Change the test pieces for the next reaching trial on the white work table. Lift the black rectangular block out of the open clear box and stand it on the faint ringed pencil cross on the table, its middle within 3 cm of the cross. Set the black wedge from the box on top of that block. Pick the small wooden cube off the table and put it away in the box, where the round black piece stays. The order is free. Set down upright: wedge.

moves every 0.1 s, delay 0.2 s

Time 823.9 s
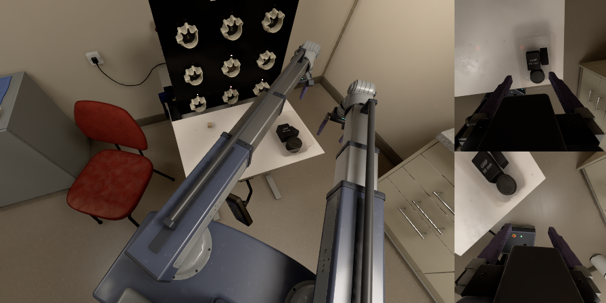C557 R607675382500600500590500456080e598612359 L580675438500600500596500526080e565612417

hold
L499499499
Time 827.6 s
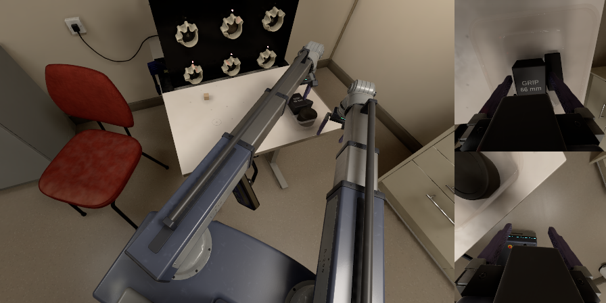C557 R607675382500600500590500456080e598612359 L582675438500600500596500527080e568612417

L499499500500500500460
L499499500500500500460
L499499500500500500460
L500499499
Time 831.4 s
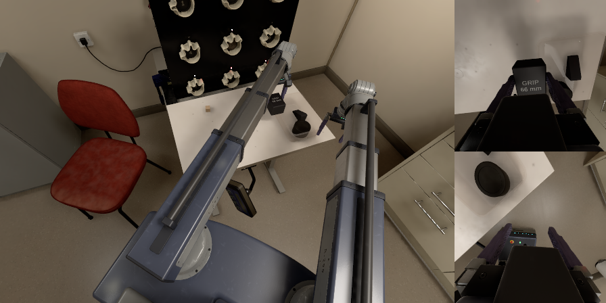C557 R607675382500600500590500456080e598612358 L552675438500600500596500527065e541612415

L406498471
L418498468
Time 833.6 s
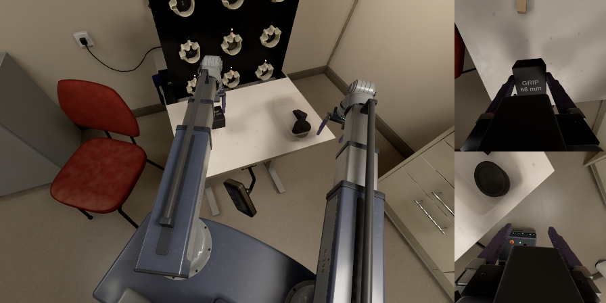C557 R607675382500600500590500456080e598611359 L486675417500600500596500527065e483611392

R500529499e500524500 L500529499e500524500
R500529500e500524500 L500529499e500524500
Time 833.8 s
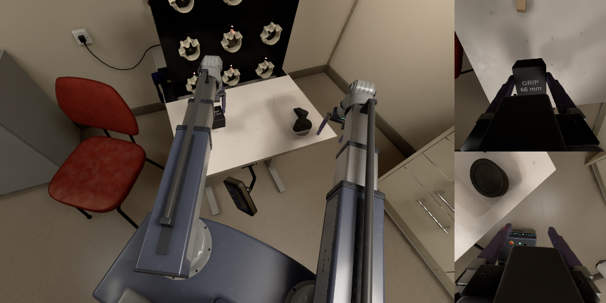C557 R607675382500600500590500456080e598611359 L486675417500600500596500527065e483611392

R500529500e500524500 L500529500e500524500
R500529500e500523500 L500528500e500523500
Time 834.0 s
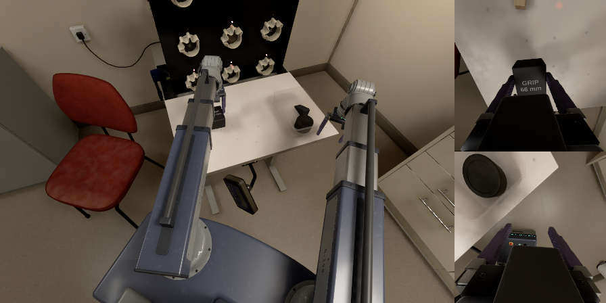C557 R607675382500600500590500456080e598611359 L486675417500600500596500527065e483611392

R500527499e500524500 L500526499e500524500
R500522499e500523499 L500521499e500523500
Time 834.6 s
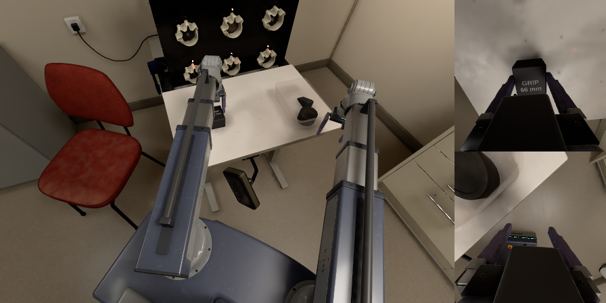C557 R607675382500600500590500456080e598612359 L486675417500600500596500527066e483612392

hold
hold
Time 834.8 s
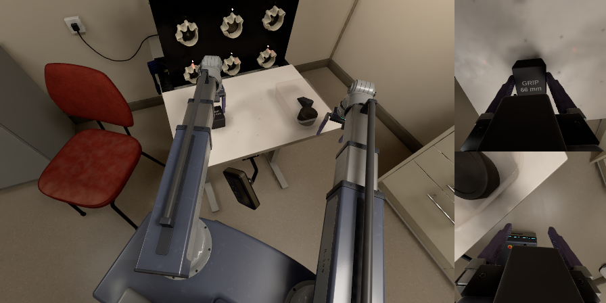C557 R607675382500600500590500456080e598612359 L486675417500600500596500527065e483612392

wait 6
L500499500500500500515
hold
hold
L500499499
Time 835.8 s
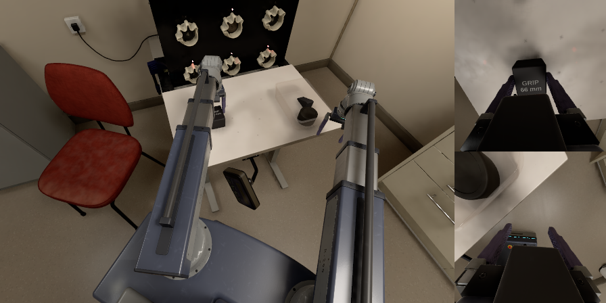C557 R607675382500600500590500456080e598612359 L486675417500600500596500527065e483612392

hold
hold
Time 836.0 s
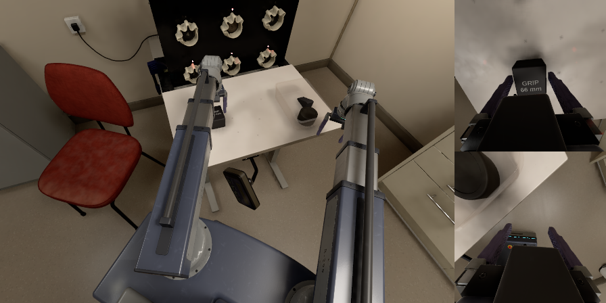C557 R607675382500600500590500456080e598612359 L486675417500600500596500527080e483612392

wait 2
R501497500 L500497500
R501491500e500492500 L500491500e500492500
R500483499e500484500 L500483500e500484500
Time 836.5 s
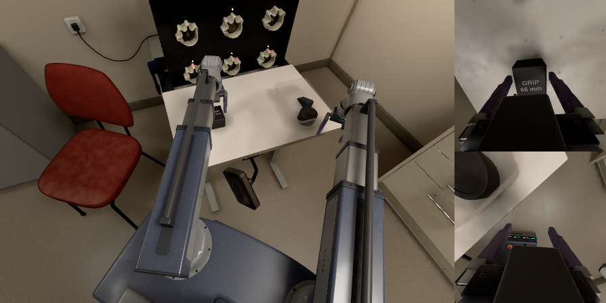C557 R607675382500600500590500456080e598612359 L486675417500600500596500527080e483612392

R500478499e500479499 L500478499e500479500
R500480499e500482500 L500480499e500482500
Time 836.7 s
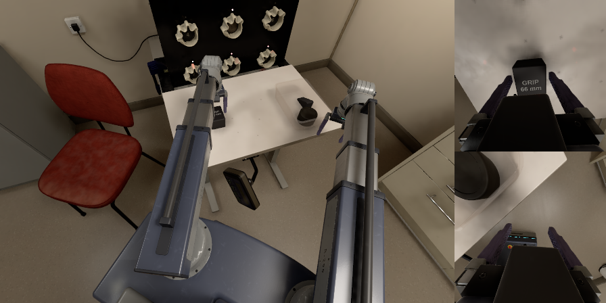C557 R607675382500600500590500456080e598611359 L486675417500600500596500527080e483611392

R500489500 L500488499
hold
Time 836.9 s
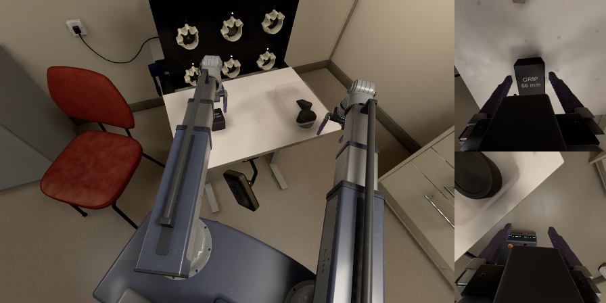C557 R607675382500600500590500456080e598612359 L486675417500600500596500527080e483612392

hold
hold
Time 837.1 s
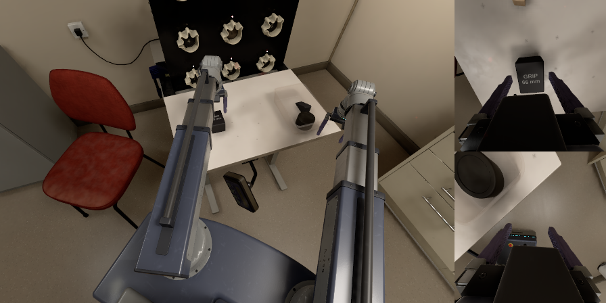C557 R607675382500600500590500456080e598612359 L486675417500600500596500527080e483612392

hold
L500499501
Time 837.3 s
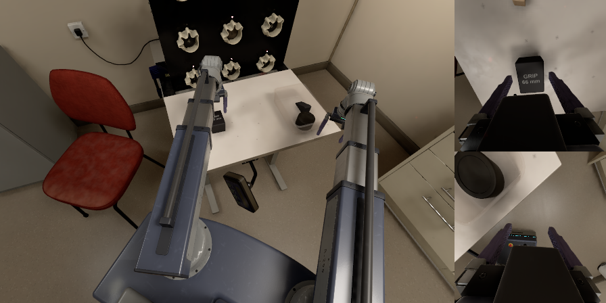C557 R607675382500600500590500456080e598612359 L486675417500600500596500527080e483612392

L498499509500501500500
L494499523500503500500
L489499541500505500500
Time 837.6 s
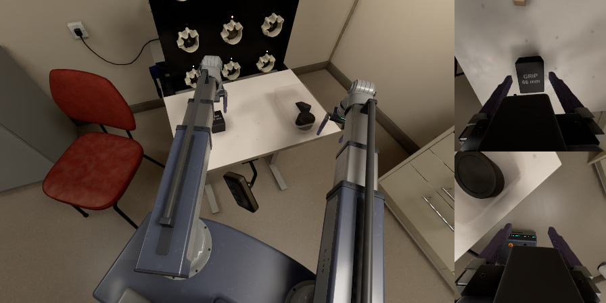C557 R607675382500600500590500456080e598612359 L486675417500600500596500527080e483612392

L483499555500506500500
L479499562500507500500
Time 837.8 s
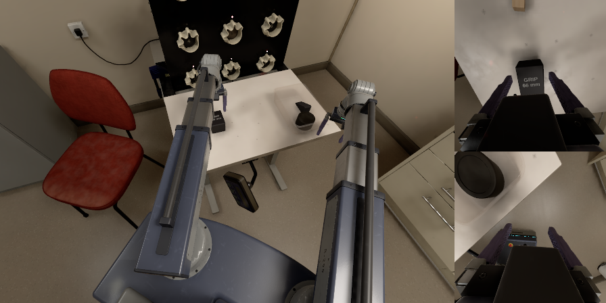C557 R607675382500600500590500456080e598612359 L485675421500600500597500526080e483612396

L478499561500507500500
L480499552501506500500
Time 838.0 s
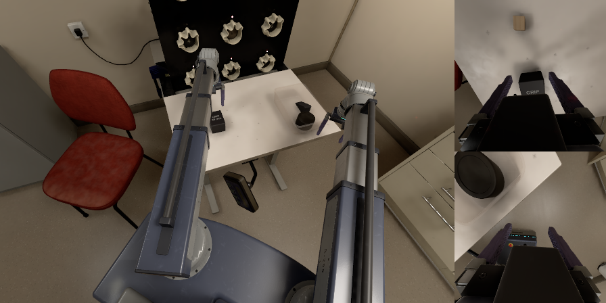C557 R607675382500600500590500456080e598612359 L482675431500600500598500522080e480612406

L485499536501504500500
L492498518
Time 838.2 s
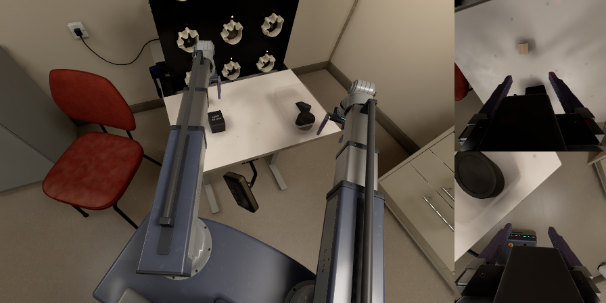C557 R607675382500600500590500456080e598612359 L477675444500600499599500516080e476612419

hold
hold
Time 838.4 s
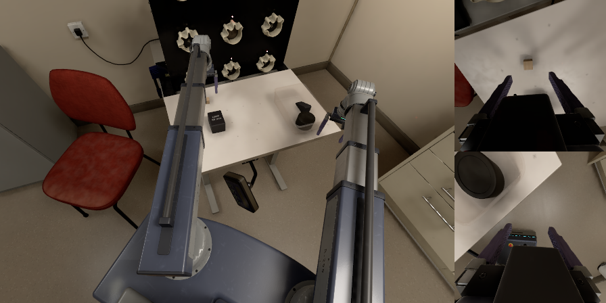C557 R607675382500600500590500456080e598612358 L474675452500600500599500513080e473612427

hold
R500501499 L500501499
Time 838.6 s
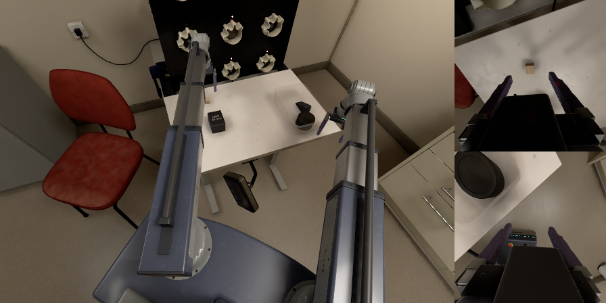C557 R607675382500600500590500456080e598612359 L473675454500600500599500513080e473612429

R500508499e500509500 L500507499e500509500
R500517499e500517500 L500516500e500517501
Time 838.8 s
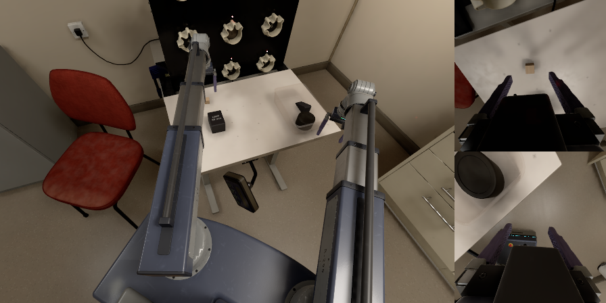C557 R607675382500600500590500456080e598612359 L473675454500600500599500513080e473612429

R500524500e500523500 L500524500e501523501
R500528500e500525500 L500528500e501525501
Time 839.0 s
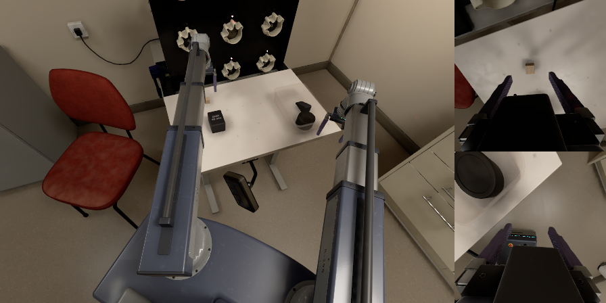C557 R607675382500600500590500456080e598612359 L473675454500600500599500513080e473612429

R500528500e500524500 L500527499e501524500
R500524499e500524500 L500524499e501524500
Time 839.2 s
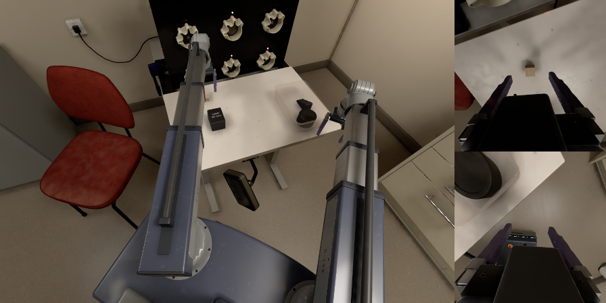C557 R607675382500600500590500456080e598612359 L473675454500600500599500513080e473612429

R500517499e500518500 L500517499e501518500
hold
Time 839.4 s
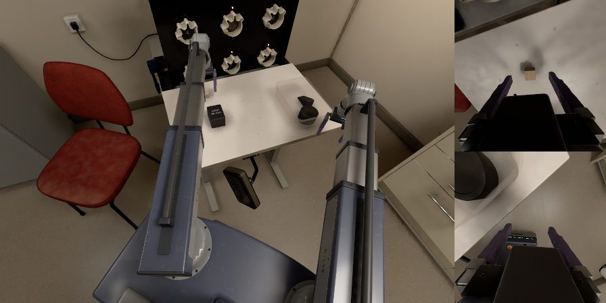C557 R607675382500600500590500456080e598612359 L473675454500600500599500513080e473612429

hold
hold
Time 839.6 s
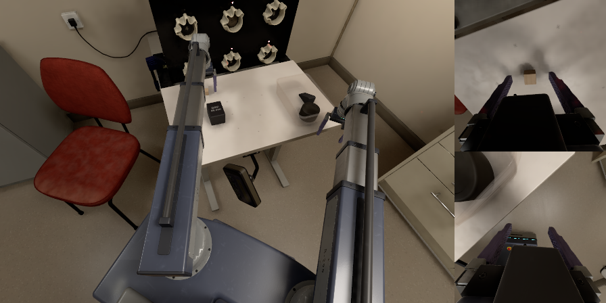C557 R607675382500600500590500456080e598612358 L473675454500600500599500513080e473612429

hold
hold
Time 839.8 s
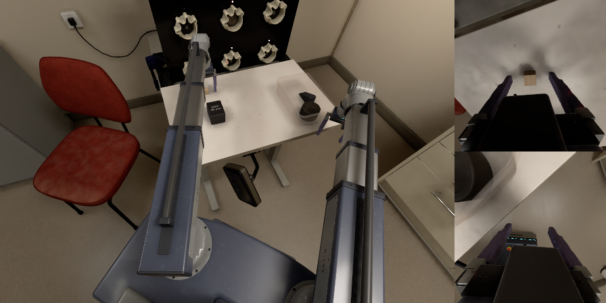C557 R607675382500600500590500456080e598612359 L473675454500600500599500513080e473612429

L500499500500500500460
L500499500500500500460
L500499499500500500460
hold
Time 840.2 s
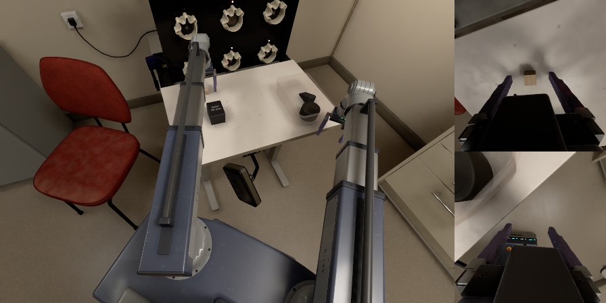C557 R607675382500600500590500456080e598612359 L473675454500600500599500513080e473612429

hold
L501499500500500500460
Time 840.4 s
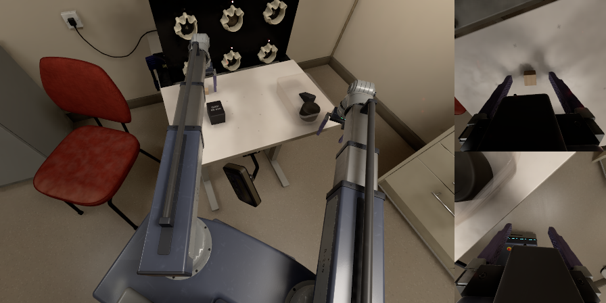C557 R607675382500600500590500456080e598612359 L473675454500600500599500513078e473612429

L501499500500500500460
L500499500500500500460
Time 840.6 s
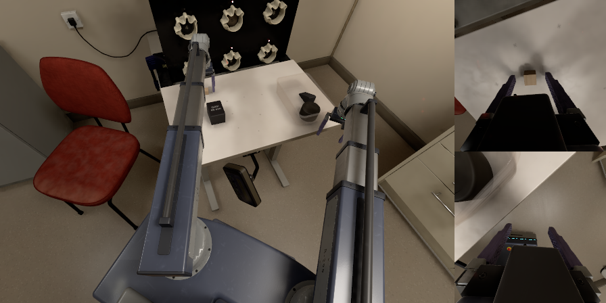C557 R607675382500600500590500456080e598612359 L473675454500600500599500513065e473612429

L500499499500500500460
L500499499500500500462
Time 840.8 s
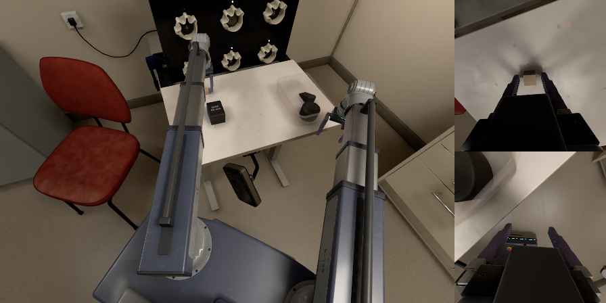C557 R607675382500600500590500456080e598612359 L473675454500600500599500513042e473612429

hold
hold
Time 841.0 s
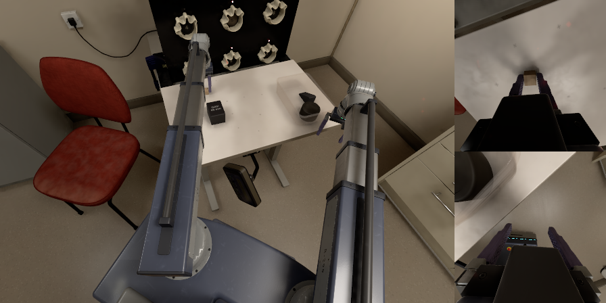C557 R607675382500600500590500456080e598612359 L473675454500600500599500513025e473612429

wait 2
R501498500 L500498500
R501493500e500494500 L500493500e500494500
R500485499e500486500 L500484499e500486500
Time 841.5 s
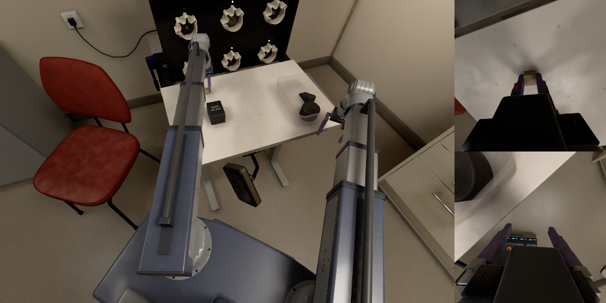C557 R607675382500600500590500456080e598612359 L473675454500600500599500513024e473612429

R500476499e500479499 L500475499e500479499
R500470499e500476500 L500469499e500476500
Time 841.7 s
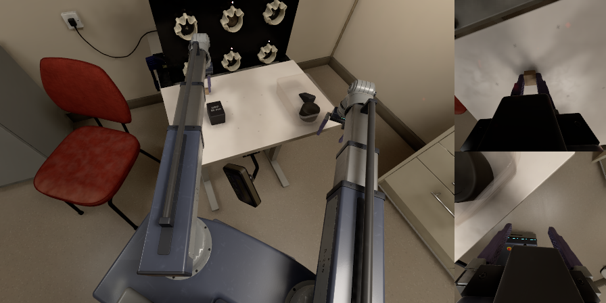C557 R607675382500600500590500456080e598613359 L473675454500600500599500513024e473613429

R500468500e500476500 L500467500e500476500
R500469499e500476500 L500469499e500476500
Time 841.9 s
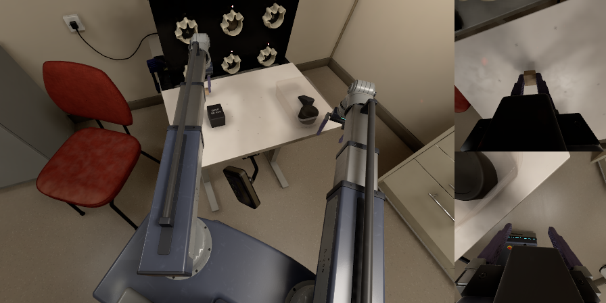C557 R607675382500600500590500456080e598613359 L473675454500600500599500513024e473613429

R500469499e500477500 L500468499e500477500
R500469499e500477500 L500468499e500477500
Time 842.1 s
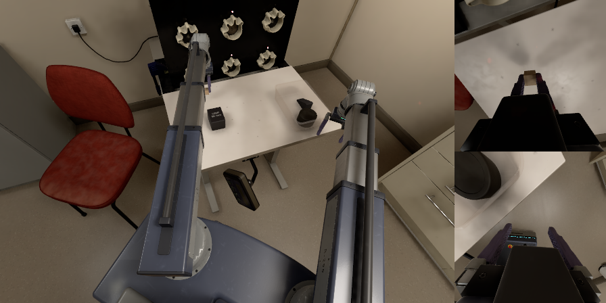C557 R607675382500600500590500456080e598613359 L473675454500600500599500513024e473613429

R500472500e500477500 L500472500e500477500
R500479500e500480500 L500479500e501480500
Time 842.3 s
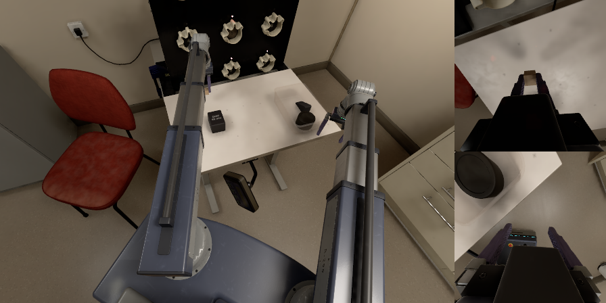C557 R607675382500600500590500456080e598613359 L473675454500600500599500513024e473613429

hold
hold
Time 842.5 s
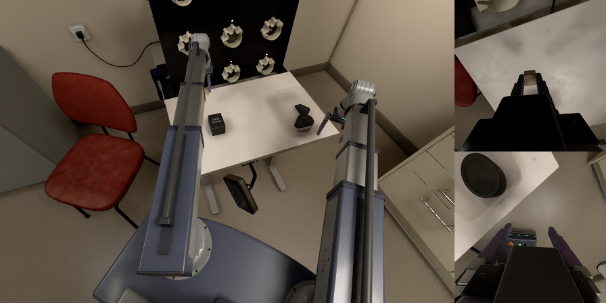C557 R607675382500600500590500456080e598613359 L473675454500600500599500513024e473613429

hold
hold
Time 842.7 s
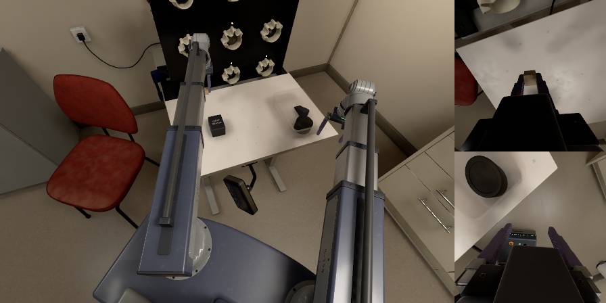C557 R607675382500600500590500456080e598612359 L473675454500600500599500513024e473612429

hold
L501498499
L507498500
L520498502
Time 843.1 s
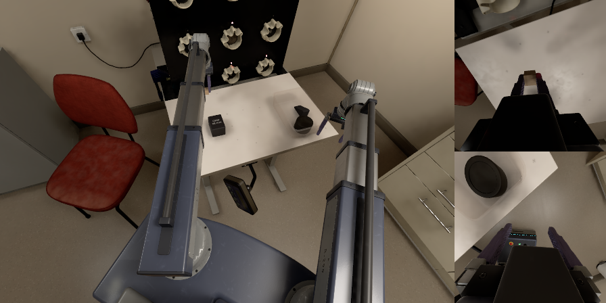C557 R607675382500600500590500456080e598612359 L473675454500600500599500513024e473612429

L536498504500499500500
L552498506500498500500
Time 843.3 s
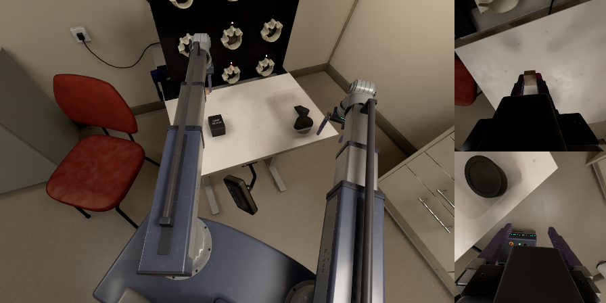C557 R607675382500600500590500456080e598612359 L475675454500600500599500513024e474612429

L566498505500497500500
L580498503500496500500
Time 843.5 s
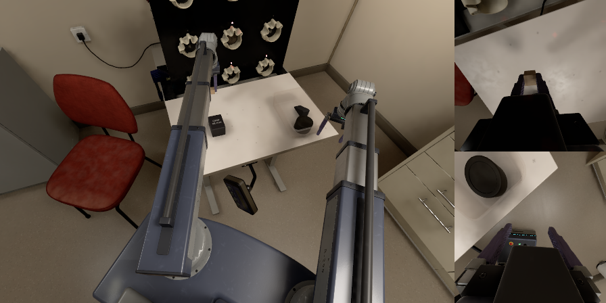C557 R607675382500600500590500456080e598612359 L483675455500600500599500514024e479612430

L590498499500496500500
L597498494500496500500
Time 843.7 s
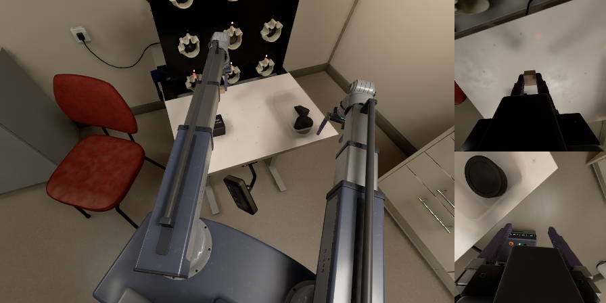C557 R607675382500600500590500456080e598612359 L497675456500600500599500516024e490612432

L598498489501496499500
L598498483501497499500
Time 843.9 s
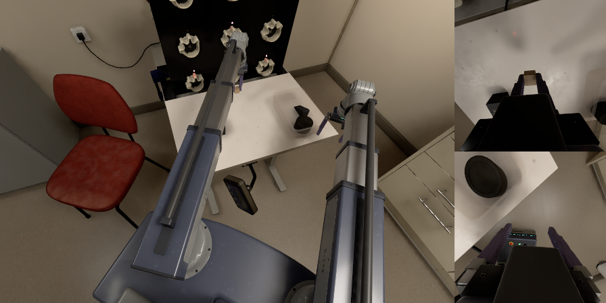C557 R607675382500600500590500456080e598612359 L516675456499600500598501519024e506612432

L592498479500497499500
L586498477500497499500
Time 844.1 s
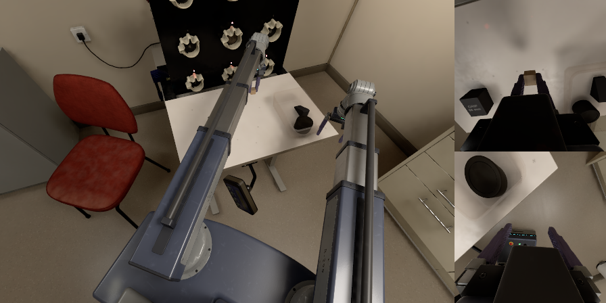C557 R607675382500600500590500456080e598612359 L536675454499600500598500522024e524612431

L573498477500497499500
L559498479500497499500
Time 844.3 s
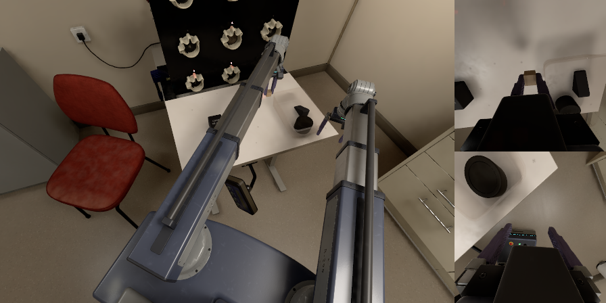C557 R607675382500600500590500456080e598612359 L555675449500600500597500524024e541612427

L542498483
L526498489
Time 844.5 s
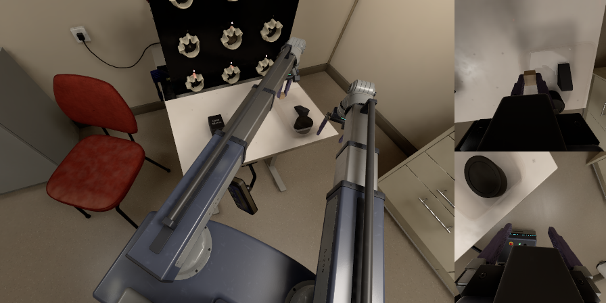C557 R607675382500600500590500456080e598612359 L569675445500600500597500526024e554612424

L510498495500500500500
hold
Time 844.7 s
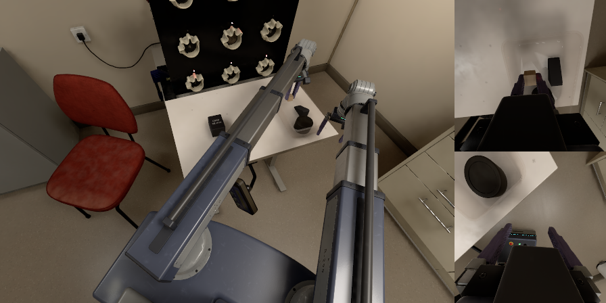C557 R607675382500600500590500456080e598612359 L577675442500600500596500527024e562612421

hold
R500500499 L500500499
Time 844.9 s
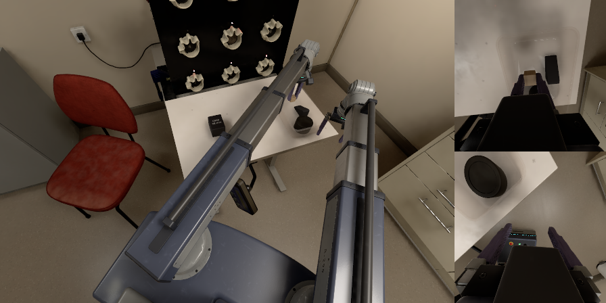C557 R607675382500600500590500456080e598612359 L578675441500600500596500527024e565612420

R500506499e500507500 L500506499e500507500
R500514499e500516500 L500514499e500516500
R499523500e500521500 L499523500e500521501
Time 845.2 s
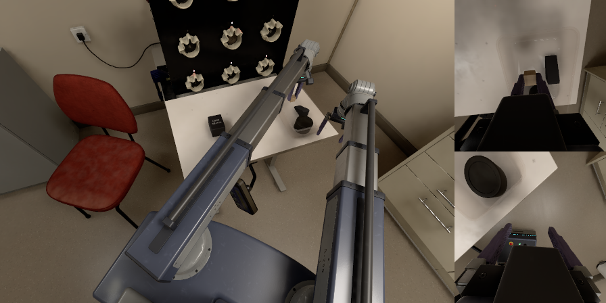C557 R607675382500600500590500456080e598612359 L578675441500600500596500527024e565612420

R499528500e500524500 L499528500e500524501
R499529500e500524500 L499529500e500524501
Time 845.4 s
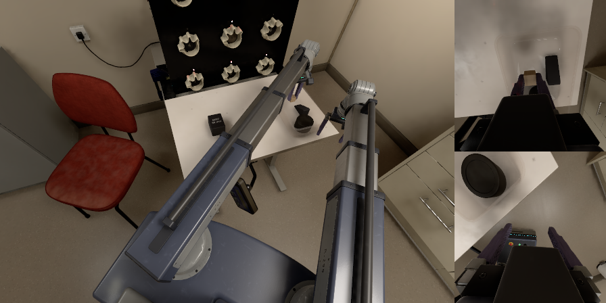C557 R607675382500600500590500456080e598612359 L579675441500600500596500527024e565612420

R500529499e500524500 L500528500e500524500
R500528499e500524500 L500528499e500524500
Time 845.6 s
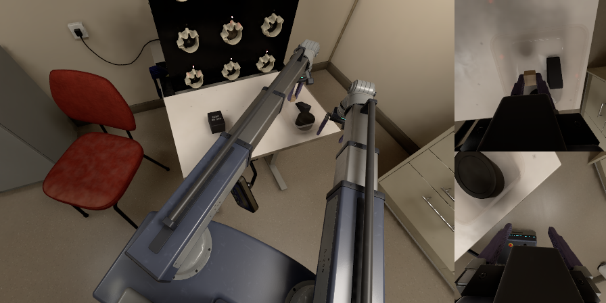C557 R607675382500600500590500456080e598612359 L578675441500600500596500527024e565612420

R500526499e500523500 L500526499e500523500
R500521500e500522500 L500520499e500522500
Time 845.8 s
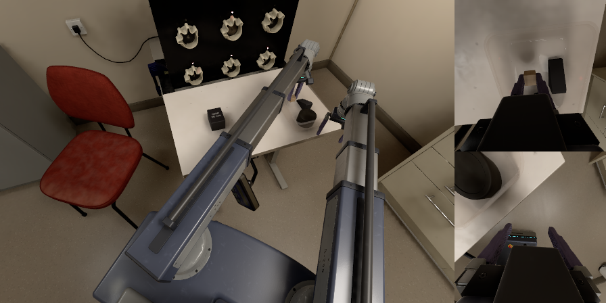C557 R607675382500600500590500456080e598612359 L578675441500600500596500527024e565612420

L500512500
hold
